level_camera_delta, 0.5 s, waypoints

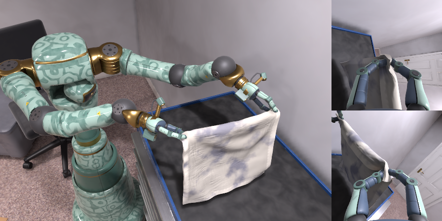R 36 424 393, 87 3 -49, -38 -58 -72, 0, tips 0 -6 93, 0 5 94. L 269 425 479, 67 34 -66, -8 -85 -52, 1, tips 0 9 95, 0 -3 92. Camera 1646, -1 66 75, 100 2 0

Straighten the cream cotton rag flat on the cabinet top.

R500500500500500500499t500524481i500468468 L500500500500500500499t500473479i500529472
